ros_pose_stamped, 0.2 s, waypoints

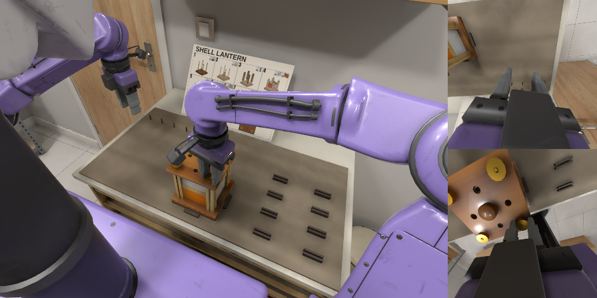R 346 15 186, 0 0 -100, -20 -98 0, 24. L 460 345 217, 0 0 -100, 28 96 0, 44. Base. Camera 39 -136 626, 65 26 -71, 40 -92 3
right_pose: {position: {x: 0.3461, y: 0.0153, z: 0.1862}, orientation: {x: -0.995, y: 0.099, z: 0.000, w: 0.001}}
right_gripper: {position: 0.0240}
left_pose: {position: {x: 0.4601, y: 0.3448, z: 0.2174}, orientation: {x: 0.140, y: 0.990, z: 0.000, w: 0.001}}
left_gripper: {position: 0.0442}
base: {forward: 0.0000, left: 0.0000, turn_left: 0.000}

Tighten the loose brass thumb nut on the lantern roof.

right_pose: {position: {x: 0.3471, y: 0.0150, z: 0.1851}, orientation: {x: -0.981, y: 0.194, z: 0.000, w: 0.001}}
right_gripper: {position: 0.0000}
left_pose: {position: {x: 0.4608, y: 0.3448, z: 0.2170}, orientation: {x: 0.140, y: 0.990, z: 0.000, w: 0.001}}
base: {forward: 0.0001, left: 0.0001, turn_left: 0.000}
